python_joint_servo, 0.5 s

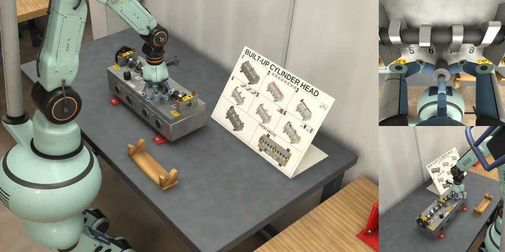R joints 2 3 130 1 38 117, 330 -10 969, 1 1 -100, -50 -86 -1, 26, tips 0 -22 132, 18 10 132, -17 10 132. Torso joints 264. Base. Camera -476 -1208 1988, 49 61 -62, 79 -62 1
arm.servo_j([0.034, 0.055, 2.269, 0.020, 0.665, 2.048])
arm.gripper.move(0.026)
arm.move_thumb(0.000, -0.022, 0.132)
arm.move_index(0.018, 0.010, 0.132)
arm.move_middle(-0.017, 0.010, 0.132)
torso.move(0.264)
base.move(0.000, 0.000, 0.000)

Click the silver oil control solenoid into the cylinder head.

arm.servo_j([0.033, 0.048, 2.267, 0.019, 0.675, 2.049])
arm.gripper.move(0.035)
arm.move_thumb(0.000, -0.027, 0.132)
arm.move_index(0.023, 0.013, 0.133)
arm.move_middle(-0.022, 0.014, 0.132)
